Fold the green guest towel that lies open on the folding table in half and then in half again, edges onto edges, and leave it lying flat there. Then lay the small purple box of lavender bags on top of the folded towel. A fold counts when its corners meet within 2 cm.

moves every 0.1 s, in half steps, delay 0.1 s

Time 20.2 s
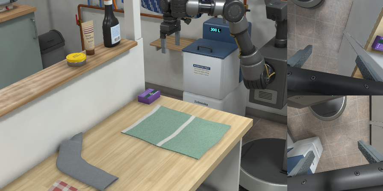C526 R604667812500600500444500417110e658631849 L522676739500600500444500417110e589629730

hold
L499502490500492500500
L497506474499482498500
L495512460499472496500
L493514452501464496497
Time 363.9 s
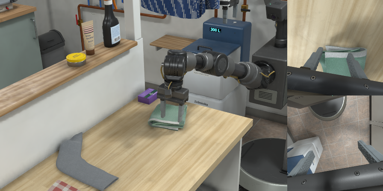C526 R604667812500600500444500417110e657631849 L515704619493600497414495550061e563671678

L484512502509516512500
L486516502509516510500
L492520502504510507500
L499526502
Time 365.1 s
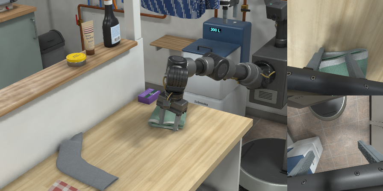C526 R604667812500600500444500417110e657631849 L512713620483598504419484557051e563674675

hold
hold
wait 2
L500508500500500500497
hold
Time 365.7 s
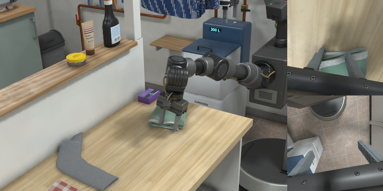C526 R604667812500600500444500417110e657631849 L512713620483598504419483557053e563674675

L498508499501498498504
L498508499501494498508
L496508499499494498500
L494508500498494499511
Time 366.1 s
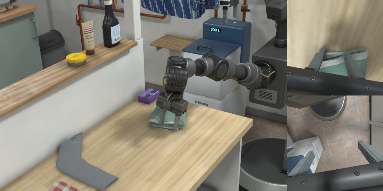C526 R604667812500600500444500417110e657631849 L512713620483599504418484554057e563674676

L494508500499494496500
L496508499499494498504
L494508500499494498500
L494508500499494498504
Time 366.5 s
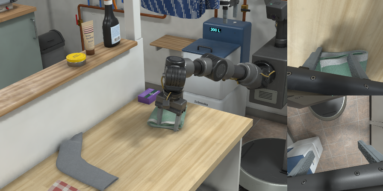C526 R604667812500600500444500417110e657631849 L511713620485599502415486552065e561675676

hold
L496508499500496500500
L496508499
hold
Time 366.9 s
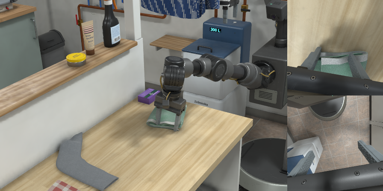C526 R604666812500600500444500417110e657631849 L511713620486599501414487549068e561676677

hold
L495506497505500505497
L495502497507500511500
L496496495507502511500
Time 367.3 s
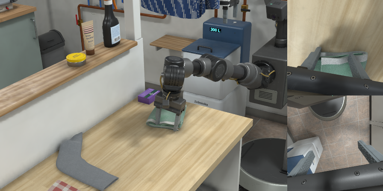C526 R604667812500600500444500417110e657631849 L510713620485599502414485549068e561676676

L496490495504502505504
L495480491499504498500
L497472490494504493506
L506472492493500489500
